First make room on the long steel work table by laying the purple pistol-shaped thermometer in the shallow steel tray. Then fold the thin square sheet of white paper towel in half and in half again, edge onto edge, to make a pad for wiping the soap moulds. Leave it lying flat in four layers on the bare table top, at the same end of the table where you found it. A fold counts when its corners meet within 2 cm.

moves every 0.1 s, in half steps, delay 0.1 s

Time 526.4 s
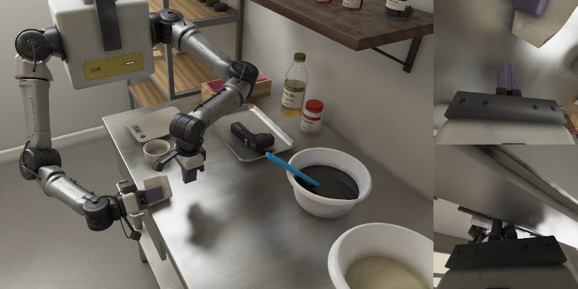C536 R458689448589499546463558572002e357690482 L479684455500600500454500589000e519638527

R502496486556498522500
R504498487553498519500
R505500489539500515500
R503504490526500511500
R503510490513500506500
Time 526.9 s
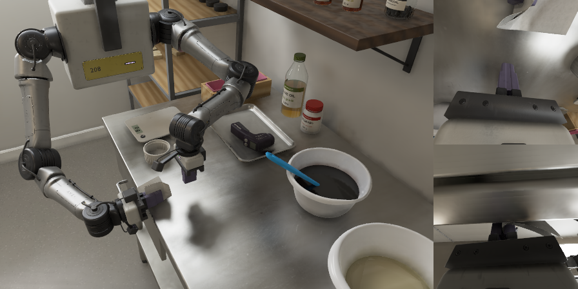C536 R459688444589494546455510589002e358688479 L479684455500600500454500589000e519638527

R505514491
hold
hold
R499502502494500498500
R499502502487500494500
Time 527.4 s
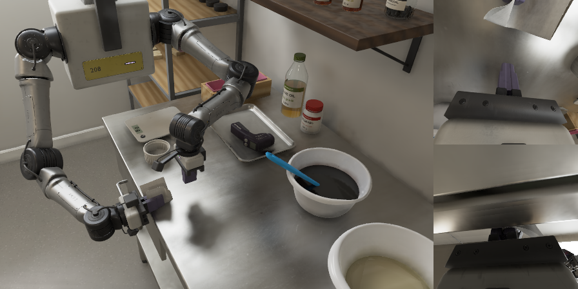C536 R460690443589493546455504589002e360687478 L479684455500600500454500589000e519638527

R498500506474500489500
R497500510461502485500
R497500512453502483500
R497500512450502480500
R497500512450502480500
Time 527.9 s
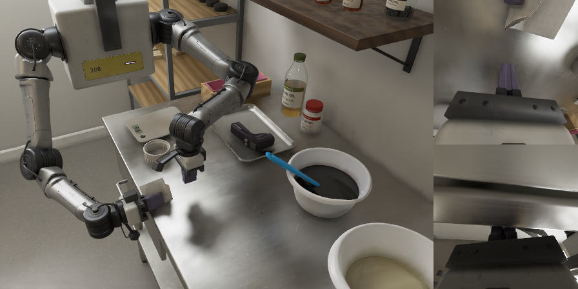C536 R459690444589496546457529585002e359688479 L479684455500600500454500589000e519638527

R497502510450500480500
R497504510448500479500
R497506510448500479500
R498506508448498479500
R498506506448498479500 L498500499
